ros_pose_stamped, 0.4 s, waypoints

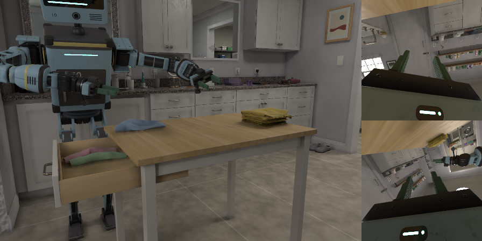R 555 82 952, 43 88 -20, -87 46 17, 48. L 669 518 977, 96 3 -28, 8 92 37, 61. Base. Camera 1630 -150 1017, -87 45 -18, 46 89 -1
right_pose: {position: {x: 0.5549, y: 0.0817, z: 0.9523}, orientation: {x: -0.353, y: 0.690, z: 0.381, w: 0.503}}
right_gripper: {position: 0.0479}
left_pose: {position: {x: 0.6690, y: 0.5183, z: 0.9765}, orientation: {x: 0.145, y: 0.786, z: 0.128, w: 0.588}}
left_gripper: {position: 0.0614}
base: {forward: 0.0000, left: 0.0000, turn_left: 0.000}

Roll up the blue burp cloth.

right_pose: {position: {x: 0.5502, y: 0.0840, z: 0.9544}, orientation: {x: -0.448, y: 0.617, z: 0.330, w: 0.557}}
left_pose: {position: {x: 0.6730, y: 0.5061, z: 0.9898}, orientation: {x: 0.258, y: 0.722, z: 0.197, w: 0.611}}
left_gripper: {position: 0.0664}
base: {forward: 0.0000, left: 0.0002, turn_left: 0.000}
